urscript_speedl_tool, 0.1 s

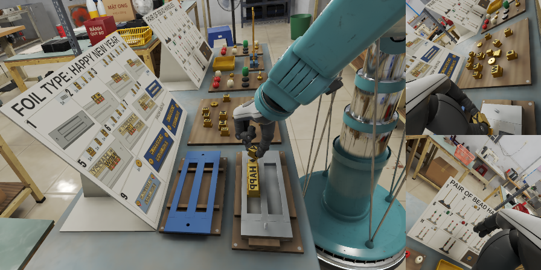R 78 60 954, 0 100 0, -92 0 38, 96, tips 15 -12 123, 21 106 124, 4 106 125. L 64 330 415, 0 100 0, 61 0 -80, 6, tips 16 -32 124, 15 -60 126, 7 -45 64. Base. Camera 379, -7 56 82, 99 13 0

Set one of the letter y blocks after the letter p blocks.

speedl(in_tool([0.000, 0.000, 0.000, 0.00, 0.00, 0.00]), a=5) # right
rq_move(0) # right
set_thumb([0.000, 0.000, 0.000]) # right
set_index([0.000, 0.000, 0.000]) # right
set_middle([0.000, 0.000, 0.000]) # right
speedl(in_tool([-0.023, 0.023, 0.006, 0.00, 0.01, -0.25]), a=5) # left
rq_move(255) # left
set_thumb([0.000, 0.000, 0.000]) # left
set_index([0.000, 0.000, 0.000]) # left
set_middle([0.000, 0.000, 0.000]) # left
set_base([0.000, 0.000, 0.00])
